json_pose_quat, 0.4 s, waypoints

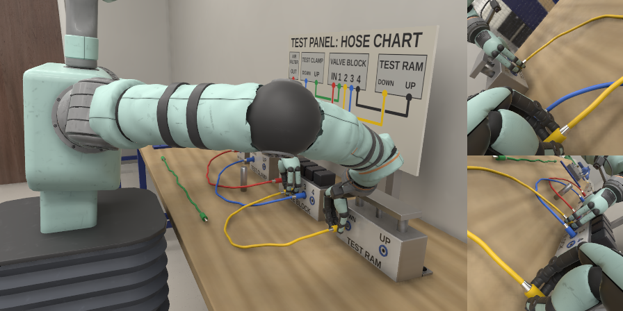R 510 -253 49, 6 0 -100, 4 100 0, 8, tips 13 26 105, 20 47 105, 5 47 105. L 512 -34 48, 2 0 -100, -2 100 0, 8, tips 12 -26 105, 20 -47 105, 4 -47 105. Base. Camera 59 -868 411, 32 91 -27, 94 -34 0
{"right": {"position": [0.510, -0.253, 0.049], "rotation": [0.031, 0.018, 0.999, 0.001], "gripper": 0.008, "thumb": [0.013, 0.026, 0.105], "index": [0.020, 0.047, 0.105], "middle": [0.005, 0.047, 0.105]}, "left": {"position": [0.512, -0.034, 0.048], "rotation": [0.010, -0.008, 1.000, -0.001], "gripper": 0.008, "thumb": [0.012, -0.026, 0.105], "index": [0.020, -0.047, 0.105], "middle": [0.004, -0.047, 0.105]}, "base": [0.000, 0.000, 0.000]}

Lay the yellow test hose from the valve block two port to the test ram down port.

{"right": {"position": [0.512, -0.252, 0.049], "rotation": [0.027, 0.018, 0.999, 0.000], "gripper": 0.000, "thumb": [0.015, 0.048, 0.097], "index": [0.018, 0.037, 0.101], "middle": [0.004, 0.037, 0.100]}, "left": {"position": [0.513, -0.034, 0.049], "rotation": [0.000, -0.007, 1.000, 0.001], "gripper": 0.000, "thumb": [0.013, -0.047, 0.097], "index": [0.018, -0.038, 0.101], "middle": [0.004, -0.038, 0.101]}}
